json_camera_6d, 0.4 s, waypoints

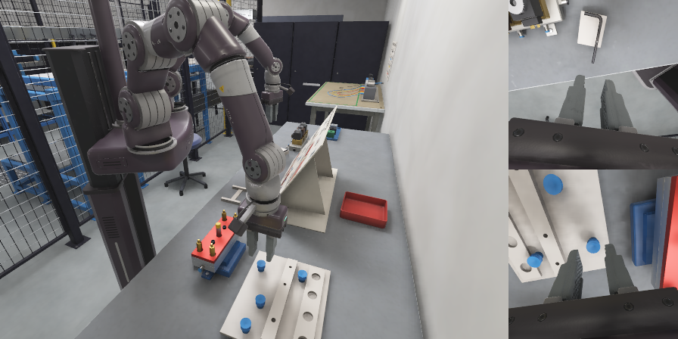R 17 184 584, -1 88 47, -93 -18 33, 31. L 78 -231 1174, 0 88 47, -68 34 -65, 24. Base. Camera 1353, 0 -89 -47
{"right": {"position": [0.017, 0.184, 0.584], "rotation": [-0.379, 0.429, -0.820, -0.925, -0.184, 0.332], "gripper": 0.031}, "left": {"position": [0.078, -0.231, 1.174], "rotation": [0.730, 0.321, -0.603, -0.683, 0.340, -0.646], "gripper": 0.024}, "base": [0.000, 0.000, 0.000]}

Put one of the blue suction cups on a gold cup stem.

{"right": {"position": [0.016, 0.220, 0.602], "rotation": [-0.380, 0.429, -0.820, -0.925, -0.176, 0.336], "gripper": 0.031}, "left": {"position": [0.078, -0.231, 1.174], "rotation": [0.730, 0.322, -0.603, -0.683, 0.340, -0.646], "gripper": 0.024}, "base": [0.000, 0.000, 0.000]}
